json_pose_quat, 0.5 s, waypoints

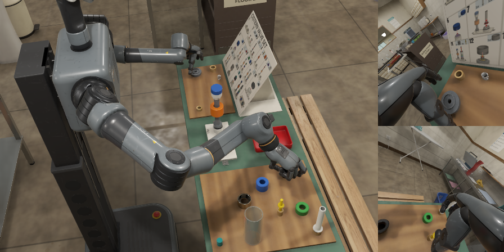R 640 -307 164, 0 0 -100, 75 -66 0, 25, tips 17 18 108, 27 75 109, 6 44 74, -13 40 66. L 448 501 58, 0 0 -100, -52 -86 0, 96, tips 17 13 122, 29 -106 123, 6 -107 124, -13 -41 67. Base. Camera 283 -1166 1310, 4 71 -70, 99 -14 -8
{"right": {"position": [0.640, -0.307, 0.164], "rotation": [0.000, -0.912, -0.411, 0.001], "gripper": 0.025, "thumb": [0.017, 0.018, 0.108], "index": [0.027, 0.075, 0.109], "middle": [0.006, 0.044, 0.074], "ring": [-0.013, 0.040, 0.066]}, "left": {"position": [0.448, 0.501, 0.058], "rotation": [0.000, -0.963, 0.268, 0.000], "gripper": 0.096, "thumb": [0.017, 0.013, 0.122], "index": [0.029, -0.106, 0.123], "middle": [0.006, -0.107, 0.124], "ring": [-0.013, -0.041, 0.067]}, "base": [0.000, 0.000, 0.000]}

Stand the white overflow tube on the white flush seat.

{"right": {"position": [0.718, -0.442, 0.174], "rotation": [0.000, -0.944, -0.331, 0.001], "gripper": 0.026, "index": [0.026, 0.076, 0.109], "ring": [-0.013, 0.041, 0.066]}, "left": {"middle": [0.006, -0.108, 0.124]}}
